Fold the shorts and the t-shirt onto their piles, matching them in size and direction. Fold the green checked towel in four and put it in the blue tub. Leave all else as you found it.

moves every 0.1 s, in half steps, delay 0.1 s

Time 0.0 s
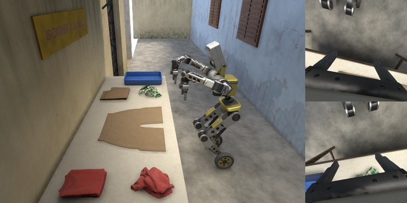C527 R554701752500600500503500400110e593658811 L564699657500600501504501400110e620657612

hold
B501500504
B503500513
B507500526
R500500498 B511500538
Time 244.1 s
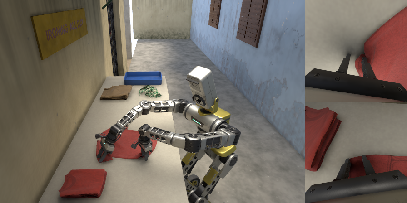C527 R410730497449582473454500589032e480677569 L481732501498600505454495589033e545673462

R500506500
hold
R500506500502500500495 L500502500500500500496
hold
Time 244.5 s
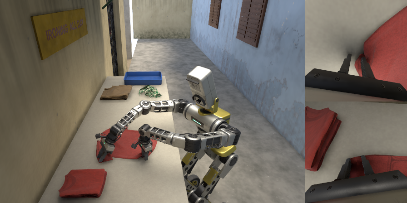C527 R410730497449581473454500589032e480677569 L481732501497600505454494589029e545673462

hold
hold
R500506500502500500494 L500502500500500498495
hold
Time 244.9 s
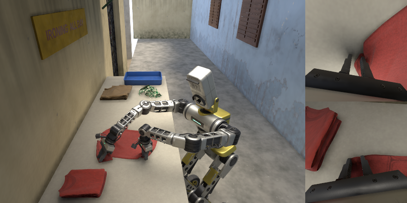C527 R410730497449582473454500589022e481677569 L481731501497600505454494589021e545673462

hold
hold
R500506500500500498495 L500502500500500500496
hold
hold
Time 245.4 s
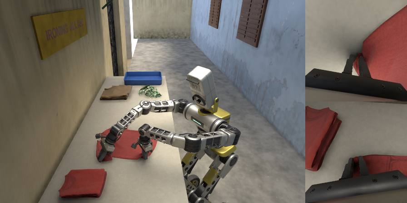C527 R410730497449582473454501589017e481677569 L482731502497600505454494589017e545673462

hold
R502506500502500500494 L500502498500500500495
hold
hold
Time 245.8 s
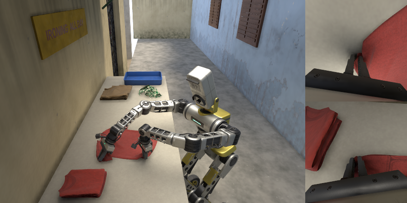C527 R410730497449582473454500589011e481677569 L481731501497600505454494589012e545673462

L498502500
R500506500502500500494 L498502500498500499488
R502506500502500500494
R501508498 L500504500
L500504500500500500500
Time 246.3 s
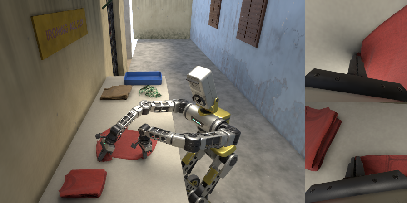C527 R410730497448582474454500589004e481677569 L481731502498600505454495589002e545673463

hold
hold
R500502498 L501500498
R499498496 L504496493
R495492495 L509492487
